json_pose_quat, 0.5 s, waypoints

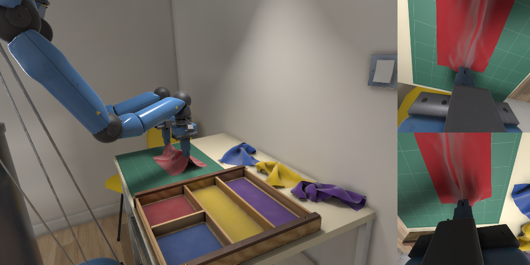R 546 -39 865, 0 0 -100, 99 11 0, 2. L 524 151 865, 0 0 -100, -99 -11 1, 2. Base. Camera 195 -1021 1286, 37 88 -31, 91 -41 -7
{"right": {"position": [0.546, -0.039, 0.865], "rotation": [0.001, -0.665, -0.747, 0.002], "gripper": 0.002}, "left": {"position": [0.524, 0.151, 0.865], "rotation": [0.003, 0.746, -0.666, 0.000], "gripper": 0.002}, "base": [0.000, 0.000, 0.000]}

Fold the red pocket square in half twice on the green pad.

{"right": {"position": [0.546, -0.043, 0.904], "rotation": [0.001, -0.690, -0.724, 0.001], "gripper": 0.003}, "left": {"position": [0.537, 0.151, 0.903], "rotation": [0.002, 0.727, -0.687, 0.001], "gripper": 0.003}}
